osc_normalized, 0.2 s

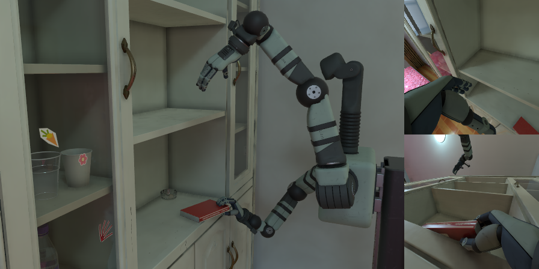R 537 -50 7, 65 76 0, 1 0 100, 20, tips 13 27 105, 18 59 106, 3 60 106, -10 60 102. L 429 292 556, 40 -47 -79, -51 -83 23, 81, tips 13 10 103, 18 -89 104, 3 -89 105, -11 -90 102. Camera 2 1309 587, 41 -90 -18, -91 -41 0

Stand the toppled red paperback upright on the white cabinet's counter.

[-0.002, -0.003, 0.000, 0.000, 0.000, 0.000, 0.95, 0.017, 0.131, -0.067, -0.003, -0.080, -0.027, 0.000, -0.041, -0.014, 0.000, -0.027, -0.003, 0.000, 0.000, 0.000, 0.000, 0.000, 0.000, -1.00, 0.000, 0.000, 0.000, 0.000, 0.000, 0.000, 0.000, 0.000, 0.000, 0.000, 0.000, 0.000]
